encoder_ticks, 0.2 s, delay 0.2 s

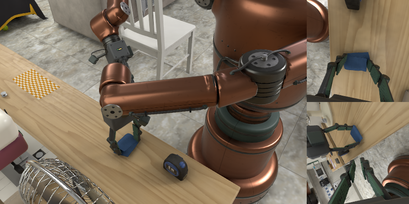R joints -3 101 3 131 131 -34 39, 498 -275 856, 30 72 -62, -24 -57 -78, 19. L joints 101 -1 -79 31 -86 85 -50, 624 -209 774, -3 0 -100, 98 -19 -3, 72. Torso joints 257. Camera 971 173 1466, -56 -43 -71, -61 80 -1
2010,3197,2088,3533,3542,1662,2493,19,3201,2038,1153,2398,1065,3017,1481,72,257

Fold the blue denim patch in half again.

2125,3138,2007,3495,3500,1592,2508,0,3203,2047,1152,2420,1064,3017,1495,80,252
